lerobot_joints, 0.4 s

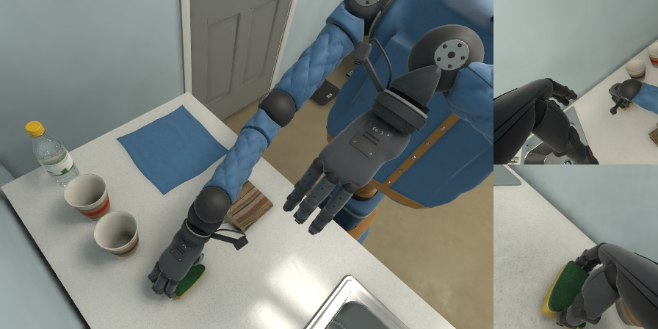R joints 51 4 -31 47 15 -56 19, 684 -145 28, 0 0 -100, 100 7 0, 73, tips 17 1 124, 27 89 125, 6 91 124, -16 86 121. L joints 107 10 -82 93 -111 95 -99, 498 -27 388, 0 0 -100, -100 0 0, 96, tips 17 13 122, 29 -106 123, 6 -107 125, -18 -107 121. Torso joints 499. Camera 773 19 758, -48 -33 -82, -71 70 13
{"right_j1.pos": 51.2, "right_j2.pos": 3.9, "right_j3.pos": -31.5, "right_j4.pos": 47.1, "right_j5.pos": 14.6, "right_j6.pos": -55.6, "right_j7.pos": 18.7, "right_grip.pos": 76, "right_thumb_x.pos": 17.0, "right_thumb_y.pos": 0.8, "right_thumb_z.pos": 123.6, "right_index_x.pos": 27.4, "right_index_y.pos": 89.3, "right_index_z.pos": 124.6, "right_middle_x.pos": 5.6, "right_middle_y.pos": 91.5, "right_middle_z.pos": 124.5, "right_ring_x.pos": -16.1, "right_ring_y.pos": 86.0, "right_ring_z.pos": 121.1, "left_j1.pos": 107.4, "left_j2.pos": 10.2, "left_j3.pos": -82.1, "left_j4.pos": 93.5, "left_j5.pos": -110.6, "left_j6.pos": 95.1, "left_j7.pos": -99.1, "left_grip.pos": 100, "left_thumb_x.pos": 16.8, "left_thumb_y.pos": 12.6, "left_thumb_z.pos": 122.0, "left_index_x.pos": 29.1, "left_index_y.pos": -106.0, "left_index_z.pos": 123.5, "left_middle_x.pos": 5.6, "left_middle_y.pos": -106.9, "left_middle_z.pos": 124.6, "left_ring_x.pos": -18.0, "left_ring_y.pos": -107.0, "left_ring_z.pos": 121.0, "t1.pos": 498.9}

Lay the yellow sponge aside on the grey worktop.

{"right_j1.pos": 51.2, "right_j2.pos": 3.8, "right_j3.pos": -31.4, "right_j4.pos": 46.4, "right_j5.pos": 14.5, "right_j6.pos": -54.9, "right_j7.pos": 18.7, "right_grip.pos": 60, "right_thumb_x.pos": 16.8, "right_thumb_y.pos": 6.5, "right_thumb_z.pos": 123.3, "right_index_x.pos": 27.4, "right_index_y.pos": 86.3, "right_index_z.pos": 124.6, "right_middle_x.pos": 5.6, "right_middle_y.pos": 88.7, "right_middle_z.pos": 124.5, "right_ring_x.pos": -16.1, "right_ring_y.pos": 84.0, "right_ring_z.pos": 121.1, "left_j1.pos": 107.4, "left_j2.pos": 10.2, "left_j3.pos": -82.1, "left_j4.pos": 93.4, "left_j5.pos": -110.6, "left_j6.pos": 95.0, "left_j7.pos": -99.2, "left_grip.pos": 100, "left_thumb_x.pos": 16.8, "left_thumb_y.pos": 12.6, "left_thumb_z.pos": 122.0, "left_index_x.pos": 29.1, "left_index_y.pos": -106.0, "left_index_z.pos": 123.5, "left_middle_x.pos": 5.6, "left_middle_y.pos": -106.9, "left_middle_z.pos": 124.6, "left_ring_x.pos": -18.0, "left_ring_y.pos": -107.0, "left_ring_z.pos": 121.0, "t1.pos": 498.8}
